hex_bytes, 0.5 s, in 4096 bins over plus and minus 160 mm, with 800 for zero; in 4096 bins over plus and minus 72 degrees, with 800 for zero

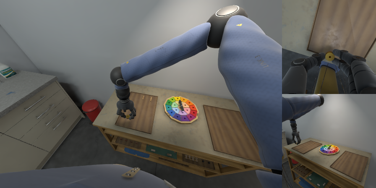R -102 609 383, 0 100 0, 100 0 3, 19, tips 0 -22 177, 15 20 178, -15 20 178. Base. Camera 715, 0 70 71, 100 0 0

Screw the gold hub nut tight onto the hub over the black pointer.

92BC4F71F7F980480EF85800800800800800800800800800800800800
